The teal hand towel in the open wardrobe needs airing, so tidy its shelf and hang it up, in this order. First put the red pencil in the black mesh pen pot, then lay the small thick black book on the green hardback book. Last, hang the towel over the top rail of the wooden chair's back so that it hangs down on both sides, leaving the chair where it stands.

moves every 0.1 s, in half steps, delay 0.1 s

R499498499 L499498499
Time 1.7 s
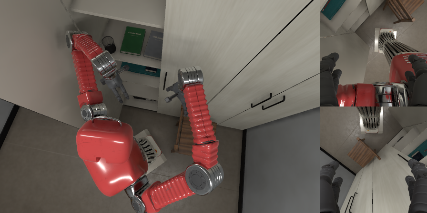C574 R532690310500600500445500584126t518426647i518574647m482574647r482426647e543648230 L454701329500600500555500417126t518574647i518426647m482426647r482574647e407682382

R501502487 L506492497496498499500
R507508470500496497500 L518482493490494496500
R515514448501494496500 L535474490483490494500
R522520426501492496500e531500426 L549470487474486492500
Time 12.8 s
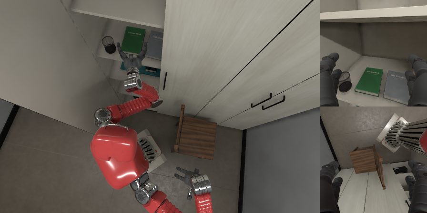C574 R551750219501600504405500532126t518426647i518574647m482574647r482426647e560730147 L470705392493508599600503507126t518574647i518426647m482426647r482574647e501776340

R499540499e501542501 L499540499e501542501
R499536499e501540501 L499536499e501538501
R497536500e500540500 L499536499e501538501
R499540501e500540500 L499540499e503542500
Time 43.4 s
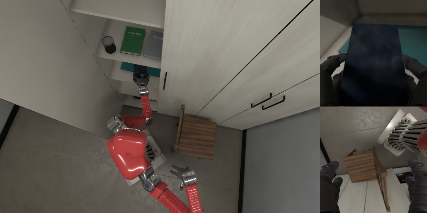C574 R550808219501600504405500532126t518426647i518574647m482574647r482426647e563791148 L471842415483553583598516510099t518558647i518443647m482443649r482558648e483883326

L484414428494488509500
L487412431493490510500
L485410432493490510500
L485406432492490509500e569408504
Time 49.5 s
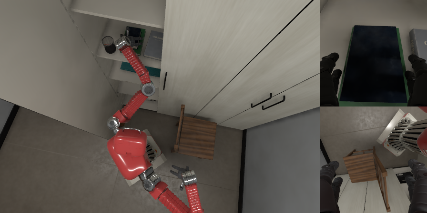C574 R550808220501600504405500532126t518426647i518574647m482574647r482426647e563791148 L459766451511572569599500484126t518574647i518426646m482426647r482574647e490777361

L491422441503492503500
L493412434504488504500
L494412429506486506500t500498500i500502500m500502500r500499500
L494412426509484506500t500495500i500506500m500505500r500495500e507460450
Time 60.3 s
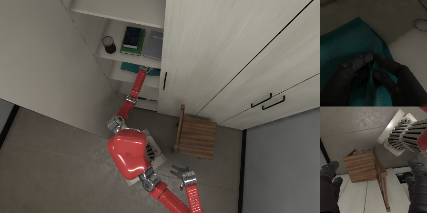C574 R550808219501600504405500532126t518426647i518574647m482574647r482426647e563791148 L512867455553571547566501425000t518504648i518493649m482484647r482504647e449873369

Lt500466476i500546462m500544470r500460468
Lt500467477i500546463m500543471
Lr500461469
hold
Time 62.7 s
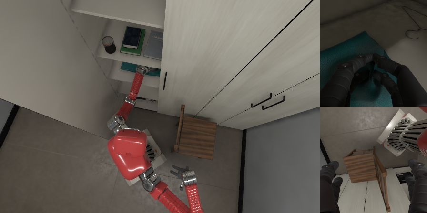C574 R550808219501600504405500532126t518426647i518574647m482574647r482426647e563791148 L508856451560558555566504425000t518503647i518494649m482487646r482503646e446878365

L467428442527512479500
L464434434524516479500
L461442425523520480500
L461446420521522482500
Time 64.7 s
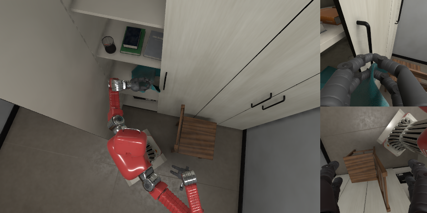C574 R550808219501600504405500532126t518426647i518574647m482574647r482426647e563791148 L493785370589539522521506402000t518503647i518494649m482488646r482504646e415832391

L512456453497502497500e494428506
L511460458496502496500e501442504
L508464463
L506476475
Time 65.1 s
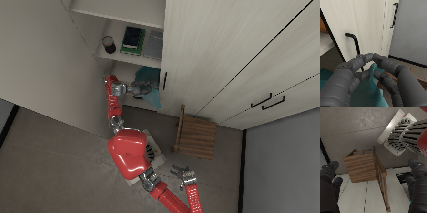C574 R550808219501600504405500532126t518426647i518574647m482574647r482426647e563791148 L496776360590538521521503402000t518503647i518494649m482488646r482504646e413815392

L503488489499502499500
hold
L497496500
hold
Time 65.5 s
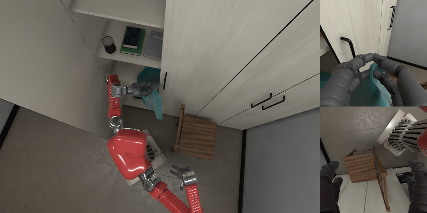C574 R550808219501600504405500532126t518426647i518574647m482574647r482426647e563791148 L496773357591538519520502402000t518503647i518494649m482488646r482504646e417812393

hold
hold
hold
hold
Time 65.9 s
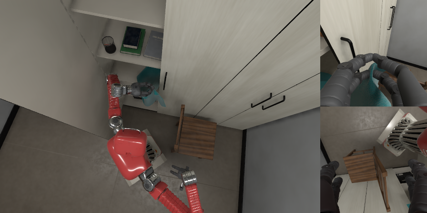C574 R550808219501600504405500532126t518426647i518574647m482574647r482426647e563791148 L497773357591538519520502402000t518503647i518494649m482488646r482504646e417812393

hold
hold
hold
hold
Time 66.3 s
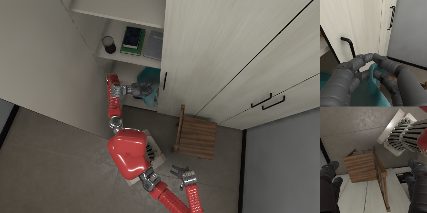C574 R550808219501600504405500532126t518426647i518574647m482574647r482426647e563791148 L497773357591538519520502402000t518503647i518494649m482488646r482504646e417812393

hold
hold
hold
hold
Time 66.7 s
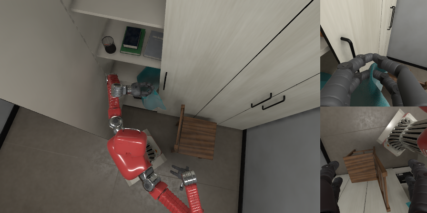C574 R550808219501600504405500532126t518426647i518574647m482574647r482426647e563791148 L497773357591538519520502402000t518503647i518494649m482488646r482504646e417812393

hold
hold
hold
hold
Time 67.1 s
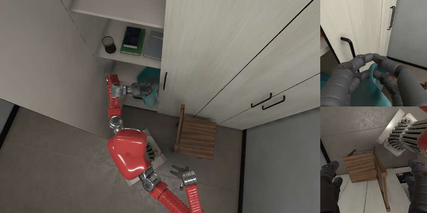C574 R550808219501600504405500532126t518426647i518574647m482574647r482426647e563791148 L497773357591538519520502402000t518503647i518494649m482488646r482504646e417812393

hold
hold
hold
hold
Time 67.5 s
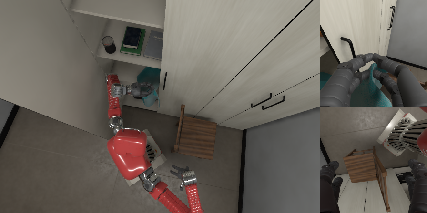C574 R550808219501600504405500532126t518426647i518574647m482574647r482426647e563791148 L497773357591538519520502402000t518503647i518494649m482488646r482504646e417812393

hold
hold
hold
hold
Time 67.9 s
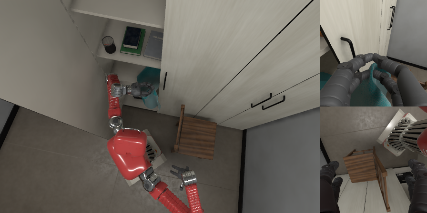C574 R550808219501600504405500532126t518426647i518574647m482574647r482426647e563791148 L497773357591538519520502402000t518503647i518494649m482488646r482504646e417812393

hold
hold
hold
hold
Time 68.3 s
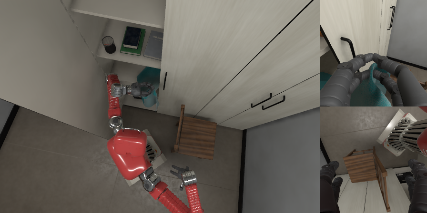C574 R550808219501600504405500532126t518426647i518574647m482574647r482426647e563791148 L497773357591538519520502402000t518503647i518494649m482488646r482504646e417812393

hold
hold
hold
hold
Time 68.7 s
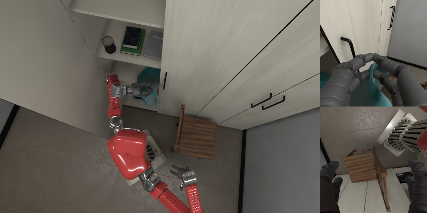C574 R550808219501600504405500532126t518426647i518574647m482574647r482426647e563791148 L497773357591538519520502402000t518503647i518494649m482488646r482504646e417812393

hold
hold
hold
hold
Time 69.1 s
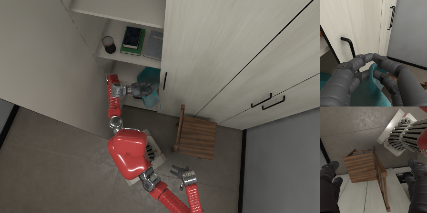C574 R550808219501600504405500532126t518426647i518574647m482574647r482426647e563791148 L497773357591538519520502402000t518503647i518494649m482488646r482504646e417812393

hold
hold
hold
hold
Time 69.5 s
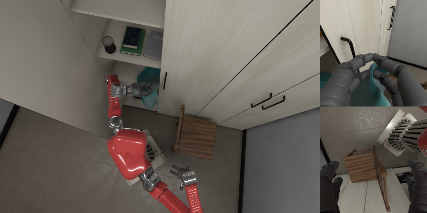C574 R550808219501600504405500532126t518426647i518574647m482574647r482426647e563791148 L497773357591538519520502402000t518503647i518494649m482488646r482504646e417812393

hold
hold
hold
hold
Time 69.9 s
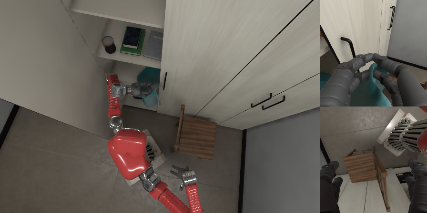C574 R550808219501600504405500532126t518426647i518574647m482574647r482426647e563791148 L497773357591538519520502402000t518503647i518494649m482488646r482504646e417812393

hold
hold
hold
hold
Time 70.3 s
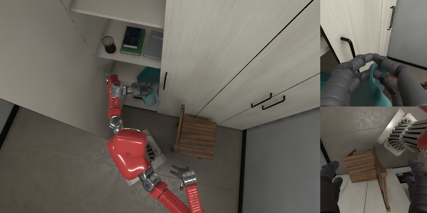C574 R550808219501600504405500532126t518426647i518574647m482574647r482426647e563791148 L497773357591538519520502402000t518503647i518494649m482488646r482504646e417812393

hold
hold
hold
hold
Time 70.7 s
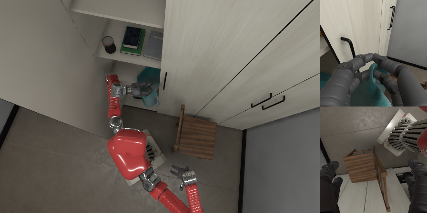C574 R550808219501600504405500532126t518426647i518574647m482574647r482426647e563791148 L497773357591538519520502402000t518503647i518494649m482488646r482504646e417812393

hold
hold
hold
hold
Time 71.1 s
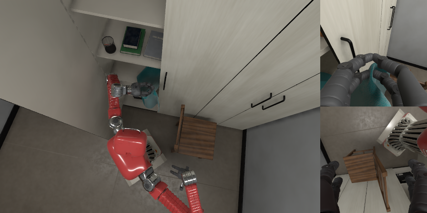C574 R550808219501600504405500532126t518426647i518574647m482574647r482426647e563791148 L497773357591538519520502402000t518503647i518494649m482488646r482504646e417812393

hold
hold
hold
hold
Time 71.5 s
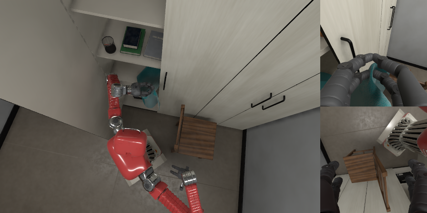C574 R550808219501600504405500532126t518426647i518574647m482574647r482426647e563791148 L497773357591538519520502402000t518503647i518494649m482488646r482504646e417812393

hold
hold
hold
hold
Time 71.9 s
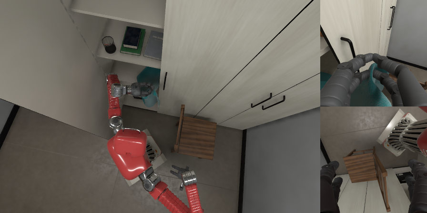C574 R550808219501600504405500532126t518426647i518574647m482574647r482426647e563791148 L497773357591538519520502402000t518503647i518494649m482488646r482504646e417812393

hold
hold
hold
hold
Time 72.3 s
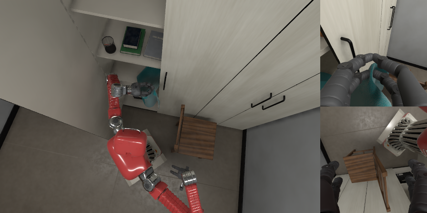C574 R550808219501600504405500532126t518426647i518574647m482574647r482426647e563791148 L497773357591538519520502402000t518503647i518494649m482488646r482504646e417812393

hold
hold
hold
hold
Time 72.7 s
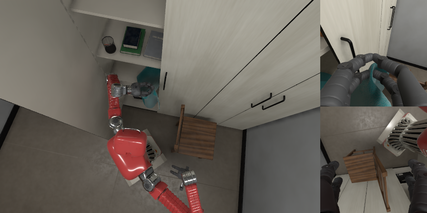C574 R550808219501600504405500532126t518426647i518574647m482574647r482426647e563791148 L497773357591538519520502402000t518503647i518494649m482488646r482504646e417812393

hold
hold
hold
hold
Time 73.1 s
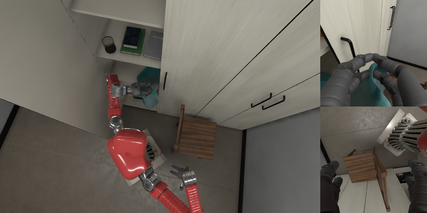C574 R550808219501600504405500532126t518426647i518574647m482574647r482426647e563791148 L497773357591538519520502402000t518503647i518494649m482488646r482504646e417812393

hold
hold
hold
hold
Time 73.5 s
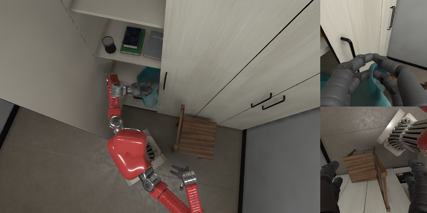C574 R550808219501600504405500532126t518426647i518574647m482574647r482426647e563791148 L497773357591538519520502402000t518503647i518494649m482488646r482504646e417812393

hold
hold
hold
hold
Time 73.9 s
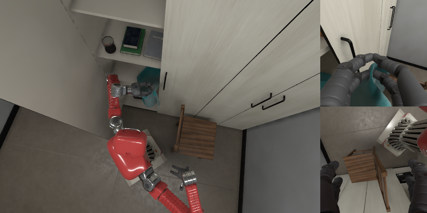C574 R550808219501600504405500532126t518426647i518574647m482574647r482426647e563791148 L497773357591538519520502402000t518503647i518494649m482488646r482504646e417812393

hold
hold
hold
hold
hold
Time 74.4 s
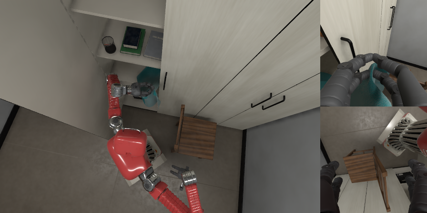C574 R550808219501600504405500532126t518426647i518574647m482574647r482426647e563791148 L497773357591538519520502402000t518503647i518494649m482488646r482504646e417812393

hold
hold
hold
hold
hold
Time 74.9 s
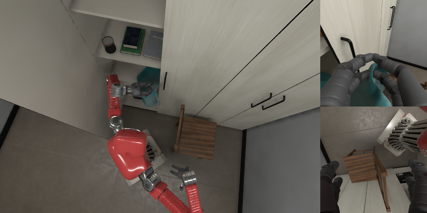C574 R550808219501600504405500532126t518426647i518574647m482574647r482426647e563791148 L497773357591538519520502402000t518503647i518494649m482488646r482504646e417812393

hold
hold
hold
hold
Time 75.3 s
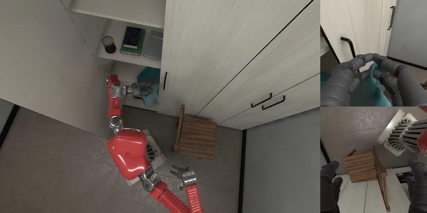C574 R550808219501600504405500532126t518426647i518574647m482574647r482426647e563791148 L497773357591538519520502402000t518503647i518494649m482488646r482504646e417812393

hold
hold
hold
hold
